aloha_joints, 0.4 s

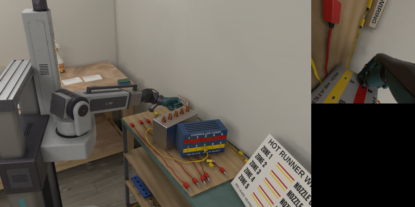R joints -43 73 89 -81 -60 24, 634 278 951, 49 -80 -33, 85 52 0, 0, tips 15 57 116, 23 48 119, 4 34 113, -8 29 69, -17 31 61. Torso joints 704. Base. Camera 248 -1257 1884, 13 87 -48, 99 -14 1
[-0.754, 1.268, 0.089, -1.422, -1.050, 0.412, 0.00, 0.015, 0.057, 0.116, 0.023, 0.048, 0.119, 0.004, 0.034, 0.113, -0.008, 0.029, 0.069, -0.017, 0.031, 0.061, 0.704, 0.000, 0.000, 0.000]

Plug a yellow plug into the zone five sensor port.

[-0.722, 1.265, 0.087, -1.420, -1.039, 0.416, 0.00, 0.016, 0.052, 0.120, 0.023, 0.049, 0.120, 0.006, 0.044, 0.122, -0.008, 0.031, 0.073, -0.017, 0.031, 0.067, 0.704, 0.000, 0.000, 0.000]
